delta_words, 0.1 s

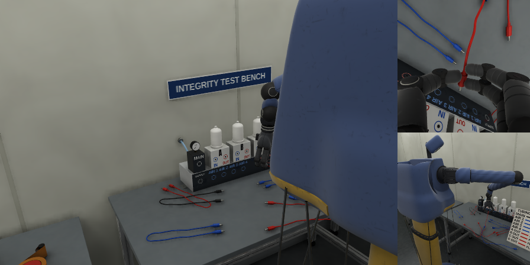R 267 670 1417, -11 99 4, -47 -1 -88, 4, tips 0 -15 159, 15 11 159, -15 12 161. Base. Camera 799, -2 32 95, 100 6 0

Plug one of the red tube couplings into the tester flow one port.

R right 32 down 23 away 55 cw 13 tipright 1 close 4t500516490i500489494m500485492 B500500500
